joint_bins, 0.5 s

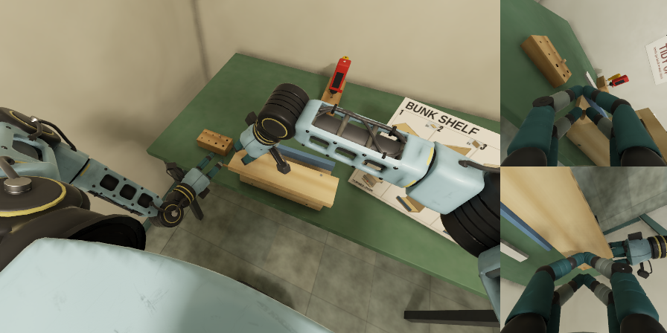R joints 78 -2 -87 86 67 -69 -64, 424 189 220, 19 37 -91, -89 45 0, 0, tips 18 -4 129, 19 5 131, -19 5 130, -19 -4 130. L joints 50 70 -121 113 -63 -72 -72, 424 313 96, 98 -1 -19, 16 -51 85, 0, tips 18 5 131, 19 -8 131, -19 -9 132, -19 11 132. Torso joints 762. Base. Head 27 56. Camera 116 34 669, 49 25 -83, 45 -89 0

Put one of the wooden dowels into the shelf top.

128 128 128 128 128 128 128 0 128 128 128 128 128 128 128 128 128 128 128 128 111 109 126 117 109 95 201 0 128 128 128 128 128 128 128 128 128 128 128 128 129 128 128 128 128 128
